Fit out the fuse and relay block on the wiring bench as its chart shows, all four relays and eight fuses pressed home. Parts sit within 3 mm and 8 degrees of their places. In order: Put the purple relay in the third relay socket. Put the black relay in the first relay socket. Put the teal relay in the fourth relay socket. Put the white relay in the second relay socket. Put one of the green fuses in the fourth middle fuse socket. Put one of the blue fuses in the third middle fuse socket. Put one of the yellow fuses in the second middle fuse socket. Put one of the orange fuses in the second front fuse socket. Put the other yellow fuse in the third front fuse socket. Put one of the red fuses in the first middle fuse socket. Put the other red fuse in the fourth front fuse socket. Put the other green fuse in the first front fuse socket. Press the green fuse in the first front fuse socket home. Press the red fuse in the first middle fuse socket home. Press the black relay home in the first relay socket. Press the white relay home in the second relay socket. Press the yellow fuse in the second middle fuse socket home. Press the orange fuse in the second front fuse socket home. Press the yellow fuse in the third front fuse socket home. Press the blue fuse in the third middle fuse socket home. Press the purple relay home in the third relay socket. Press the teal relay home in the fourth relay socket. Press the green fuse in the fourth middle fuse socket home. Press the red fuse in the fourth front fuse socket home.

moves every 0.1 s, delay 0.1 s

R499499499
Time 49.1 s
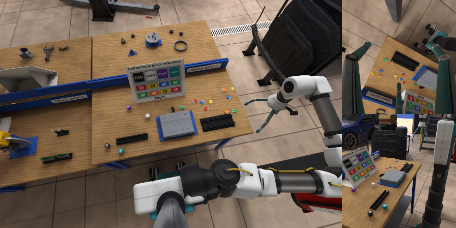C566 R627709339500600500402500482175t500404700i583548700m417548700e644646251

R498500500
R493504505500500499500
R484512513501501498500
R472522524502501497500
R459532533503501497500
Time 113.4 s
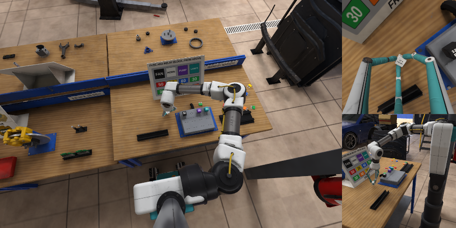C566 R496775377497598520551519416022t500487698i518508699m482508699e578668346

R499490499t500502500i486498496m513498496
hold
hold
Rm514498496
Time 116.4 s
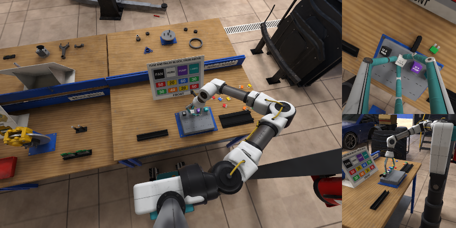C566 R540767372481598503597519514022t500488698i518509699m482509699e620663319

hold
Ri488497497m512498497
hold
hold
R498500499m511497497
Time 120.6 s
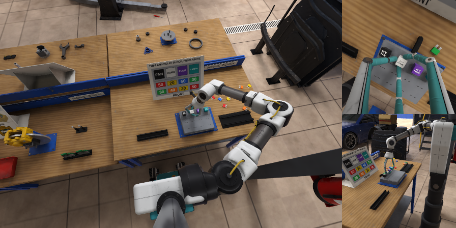C566 R539770372480598504597519514022t500488697i518509699m482510699e619664321

Rt500506498i486496496m514495496
Rt500508497i484496495m515495495
hold
hold
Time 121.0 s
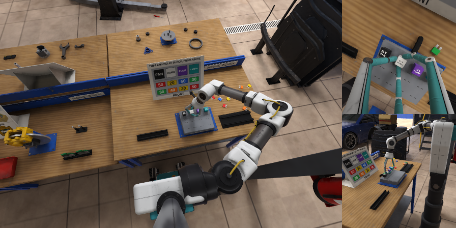C566 R539771372480598504597519514021t500488697i518507699m482509699e619665321

Rt500503499i492498498m507497498
Rt500499500i500499500m500500501
Rt500499500i501500500m499500500
Rt500498500i501501500m499501500
Rt500498500i501502500m499501500
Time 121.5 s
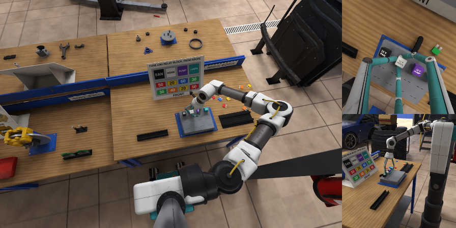C566 R539771372481598504597519514024t500487697i520507699m481509699e619665321

Rt500497500i502502500m498502500
Rt500488501i507506500m493505500
Rt500487501i506506500m493505500
Rt500490501i503504500m497503500
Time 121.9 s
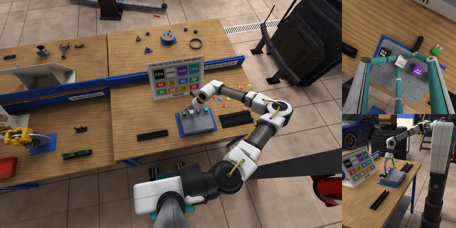C566 R539771372481598503597519514029t500484698i522509699m479511699e619665321

Rt500495501
hold
R499498499t500497501
R499496499
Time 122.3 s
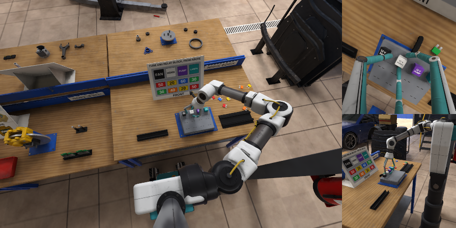C566 R539771372481598503597519514046t500472699i526514699m474515699e619665321

R499494499
R499489499
R499485499
R500481499t500501500
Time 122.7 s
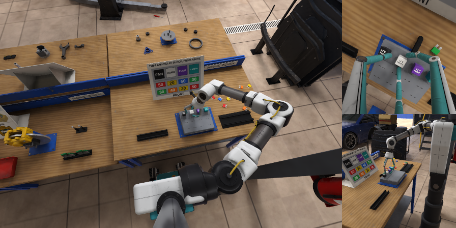C566 R539770372481598503597519514047t500470700i526514699m474515699e619664320

R500478498t500501500
R500472498
R499464498
R499466498
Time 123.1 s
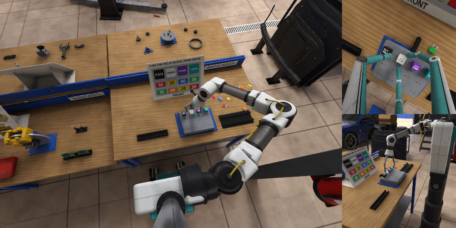C566 R539763372480598504597519514047t500470700i526514699m474515699e621662319

R499477498
hold
hold
hold
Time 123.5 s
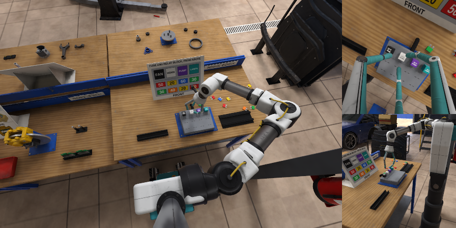C566 R539755372480598504597519514047t500470700i526514699m474515699e622660318

hold
R499498499 B500494500
B500484500
B500472500
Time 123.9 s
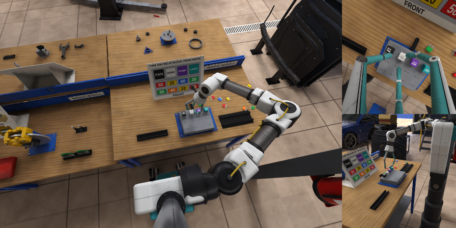C566 R541755372481598504597518514047t500470700i526514699m474515699e623660318

B500462500
B500453500
B500446500
B500442500
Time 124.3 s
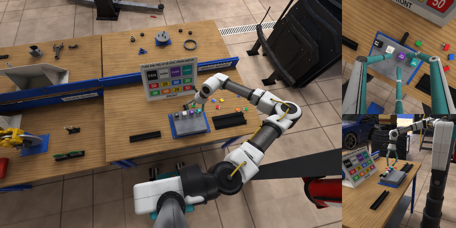C566 R543755373481598504597518514047t500470700i526514699m474515699e624660317

B500440500
B500441500
B500444500
B500449500
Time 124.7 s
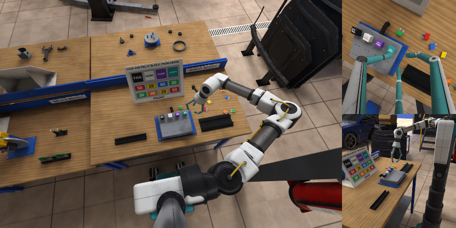C566 R541755372480598503597519514047t500470700i526514699m474515699e623660317

B500456500
R495498498 B500465500
B500475500
B500486500
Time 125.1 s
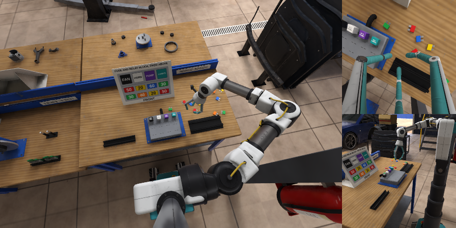C566 R537755371480598503597519514047t500470700i526514699m474515699e617660317

hold
hold
hold
hold
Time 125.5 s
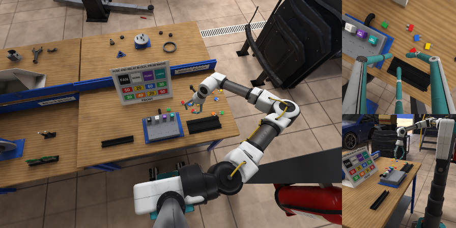C566 R537755371481598504597519514047t500470700i526514699m474515699e619659318

hold
hold
R512497500498500502500 B500500500
R522495501495501505500
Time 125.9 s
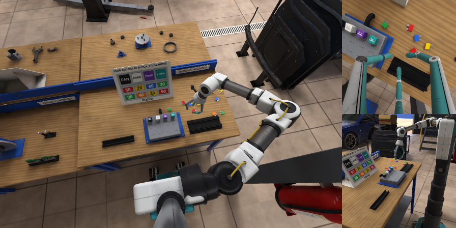C566 R540755372481598503597519514047t500470700i526514699m474515699e622660318

R540494503489503510500
R554497505483504515500
R569500507479506519500
R578504508478507521500
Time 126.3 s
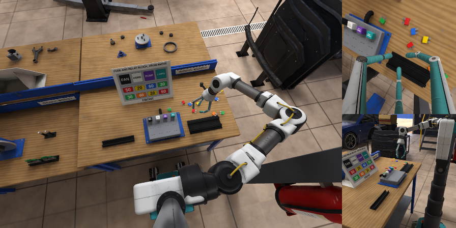C566 R552754373470595491595531507047t500470700i526514699m474515699e627661312

R583508507482509522500
R585512506487510521500
R585517503496512519500e506517488
R583521503504514517500
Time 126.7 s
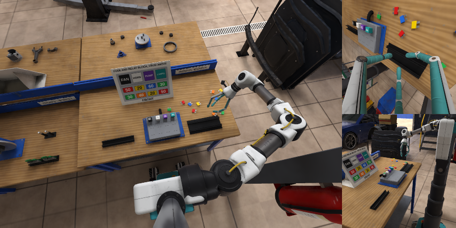C566 R577756374446581477584553490047t500470700i526514699m474515699e629667306

R578529501512516515500
R572536499517518513500
R558541499520518511500
R543543498519517509500
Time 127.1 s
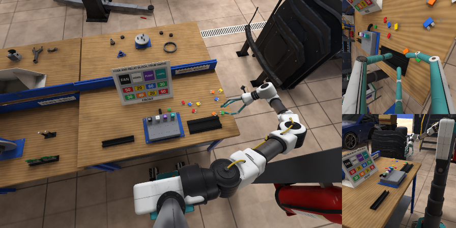C566 R601765377430571497570569483047t500470700i526514699m474515699e632673300

R524538499514512505500
R509530499509507503500
R500517500
R497508499
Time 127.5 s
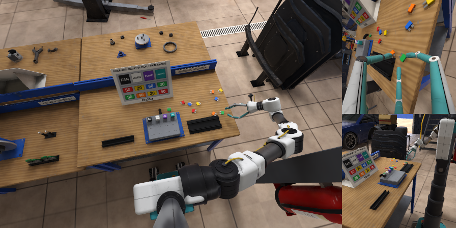C566 R609777378426565517563576486047t500470700i526514699m474515699e633680295

R499502498501501499500
R499499498
hold
hold
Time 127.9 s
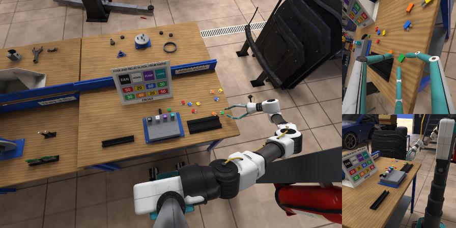C566 R610779379426565518563576486047t500470700i526514699m474515699e633681295

hold
R489502499
R481506499
R478511499
R481514500
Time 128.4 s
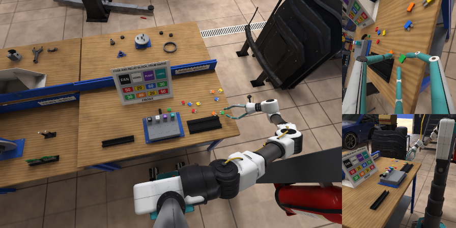C566 R607780379426565518563576486047t500470700i526514699m474515699e633681294

R488513500
R493511499t500503500i498500501m502499501
R497507498t500509500i493497501m506497501
R498504498t500511500i490495500m510494500
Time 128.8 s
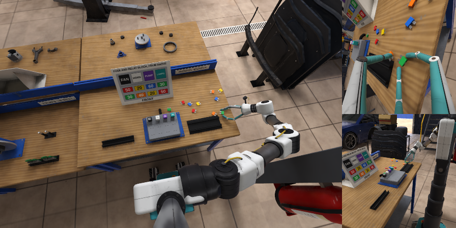C566 R603785379426565518563576486045t500471700i526514699m475514699e632683295

R498502498t500503499i496498499m504499499
R498502498t500506498i491496497m509496497
Rt500509496i486494495m514494495
Rt500511497i484493495m516493495
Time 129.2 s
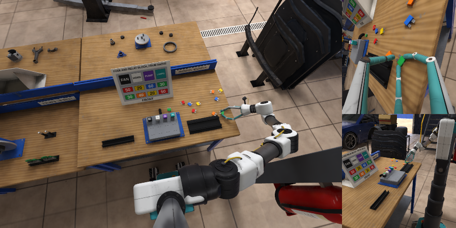C566 R603786379426565518563576486028t500481699i519509699m481509699e632684296

R499499499
Rt500502500
R499495499
R499491498
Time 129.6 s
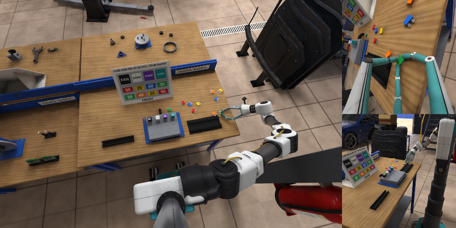C566 R603787379426565518563576486018t500491696i519505698m482505698e631684296

R499483498e502492501
R499477498e504488499
R499471499
R498471499
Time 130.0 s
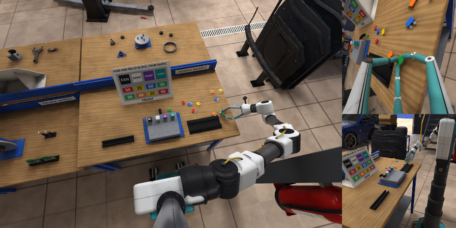C566 R603784379426565518563576486019t500491696i519505698m482505698e633681295

R499477499
hold
hold
hold
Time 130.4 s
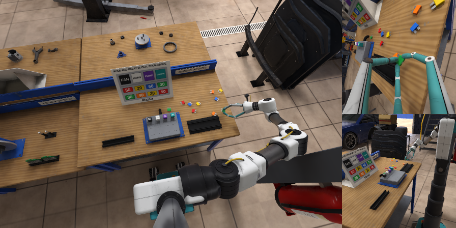C566 R603776379426565518563576486019t500491696i519505698m482505698e635677293

hold
R495487498499498499500
R490476498498496498500
R475464498496490494500
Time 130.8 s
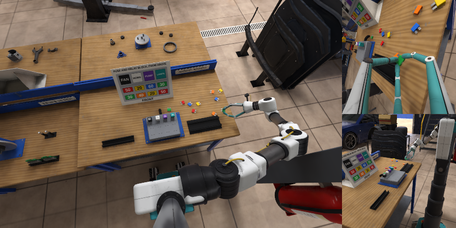C566 R602774379426565517564576486019t500491696i519505698m482505698e635677292

R460460497494484491500
R443460497493479489500
R432464496493476489500
R424470495494475489500
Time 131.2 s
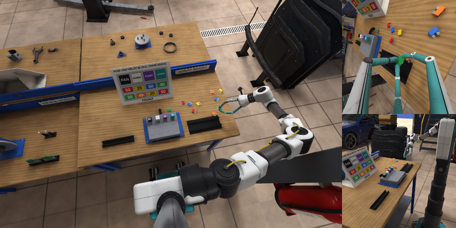C566 R592764378430571504571570492018t500491696i519505698m482505698e635671294

R420475495496475489500e479496540
R418480494500476490500e478496540
R417483493504477491500e477495538
R416486490508478491500e478495533
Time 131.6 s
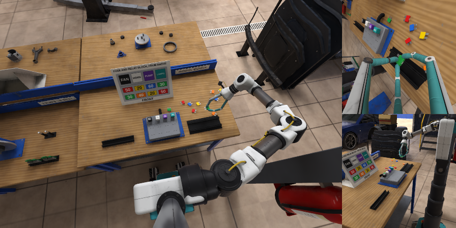C566 R564755374443580480579560513018t500491696i519505698m482505698e630669305

R415487489512479491500e478494530
R415489487516480491500e478493529
R415490487520481491500e476491530
R416493485523482490500
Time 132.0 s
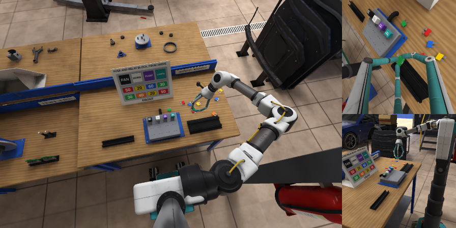C566 R538752371457588480579547539018t500491696i519505698m482505698e623667315

R418495484525483490500
R426497485524484490500
R436499488522486491500
R452501491515491493500
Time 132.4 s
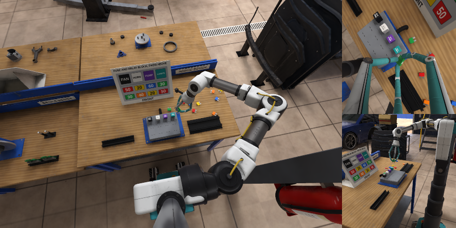C566 R514751368471596498573524564018t500491696i519505698m482505698e613662327

R466503494509495496500
R481502496
hold
hold
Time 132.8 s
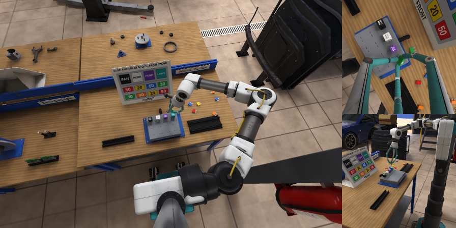C566 R504752367475597506570513571018t500491696i519505698m482505698e604661335

hold
hold
B500493500
B501482500
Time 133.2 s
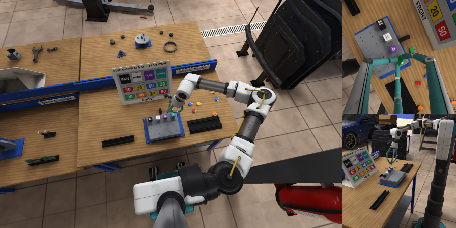C566 R503752367475597507570513571018t500491696i519505698m482505698e603661335

B502468500
B503456500
B503446500
B503442500
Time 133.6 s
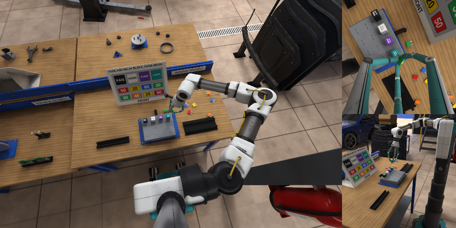C566 R507752368476597507570513571018t500491696i519505698m482505698e607661334

B503441500
B503444500
B503449500
B502458500
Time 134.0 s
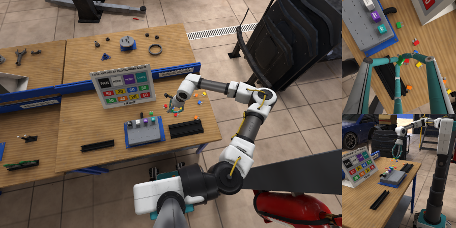C566 R504752367474596506569514571018t500491696i519505698m482505698e600661333

B502469500
B501482500
hold
hold
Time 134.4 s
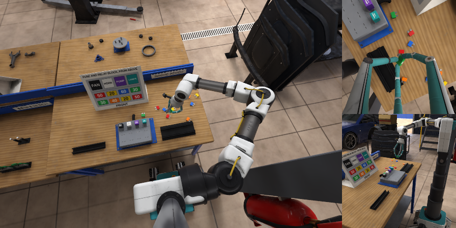C566 R499752366474596506569514571018t500491696i519505698m482505698e597661334

hold
hold
hold
hold
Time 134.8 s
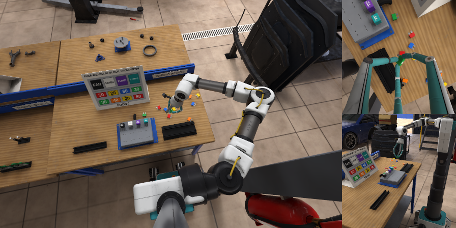C566 R503752367475597507570513571018t500491696i519505698m482505698e602661336

hold
hold
hold
hold
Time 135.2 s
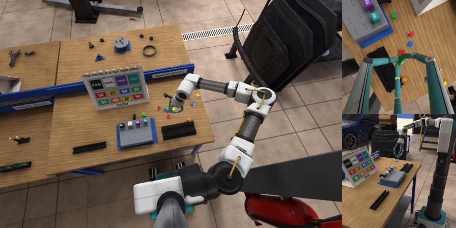C566 R503752367475597506570513571018t500491696i519505698m482505698e603661335

R491496493502498499500
R482494487506495499500
R471494478512488497500
R463496473519482495500
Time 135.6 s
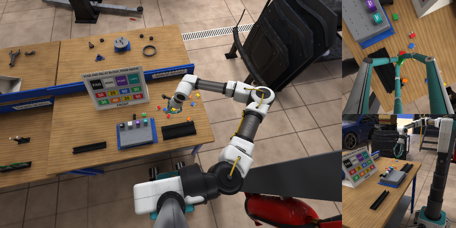C566 R500751365475596509567510573018t500491696i519505698m482505698e601660335

R455500466524476491500
R449502461527473489500
R445504459529472487500e418488531
R445507460529472485500
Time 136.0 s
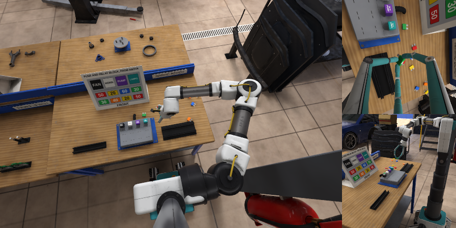C566 R486751356480594528545483588018t500491696i519505698m482505698e588657343

R446510461529473483500
R448514462528474481500
R452521463527475480500
R458526465524478480500
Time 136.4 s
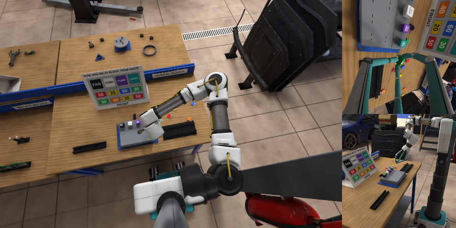C566 R470754345485584552511449586018t500491696i519505698m482505698e553654351

R469529473519483484500
R480529481513489489500
R491525490
R497518495
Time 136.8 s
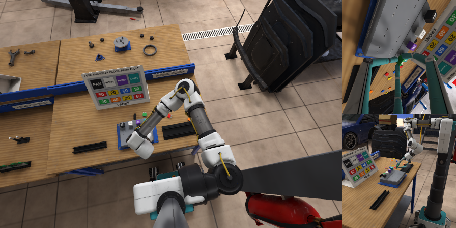C566 R461763339488574566485433573018t500491696i519505698m482505698e523661347

R500511498
R501506499
hold
R500501499
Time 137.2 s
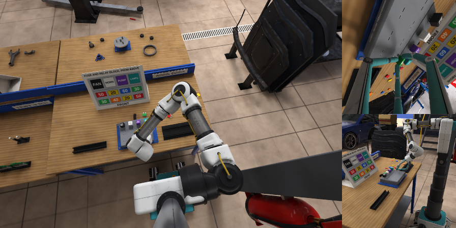C566 R461767338488574567484432572018t500491696i519505698m482505698e519664346

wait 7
R500499499
hold
hold
R501500500
R503500500
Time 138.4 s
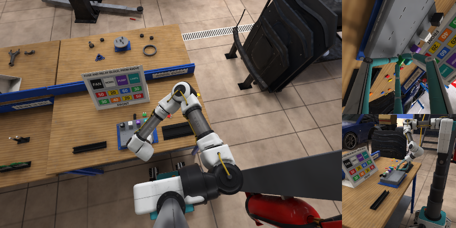C566 R461767338488574566484432572018t500491696i519505698m482505698e519664346

R503502500
R501504499
R499506499
R498506499
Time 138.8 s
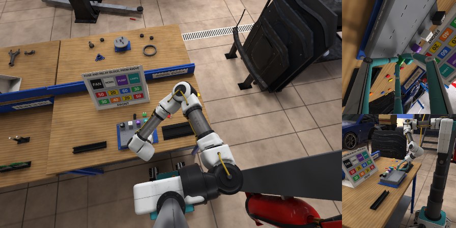C566 R462768338488574566484432572018t500491696i519505698m482505698e520665346

R499506500
R499505500
R499504499
R500503499
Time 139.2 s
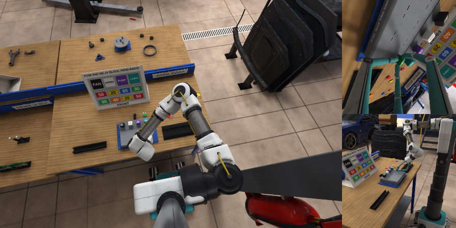C566 R462770339488574566484432572018t500491696i519505698m482505698e519666346

hold
hold
hold
R500502499
